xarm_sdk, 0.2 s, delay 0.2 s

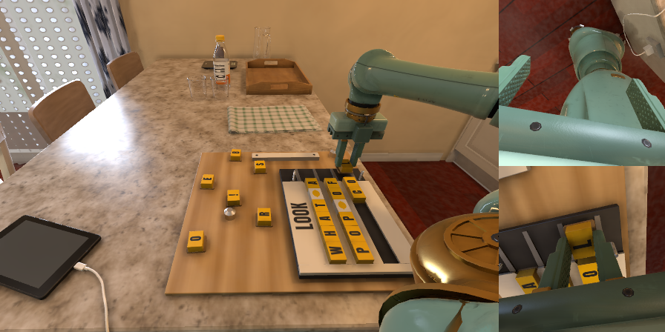R 335 -580 61, 0 1 -100, -70 -72 -1, 26. L 320 189 315, 0 0 -100, 0 -100 0, 110. Base. Head -45 36. Camera 154 -62 405, 57 -57 -59, -71 -71 0
right.set_servo_cartesian([334.6, -579.6, 61.4, -179.5, 0.2, -44.1])
right.set_gripper_position(200)
left.set_servo_cartesian([320.1, 188.7, 314.9, -179.9, 0.1, 0.0])
left.set_gripper_position(850)
base.move(0.0, 0.0, 0.0)
head.move(-45.0, 36.0)

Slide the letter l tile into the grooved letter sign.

right.set_servo_cartesian([338.2, -581.6, 51.7, -179.4, 3.2, -44.0])
right.set_gripper_position(0)
left.set_servo_cartesian([320.2, 188.8, 314.8, -179.9, 0.1, 0.0])
base.move(0.2, -0.1, 0.0)
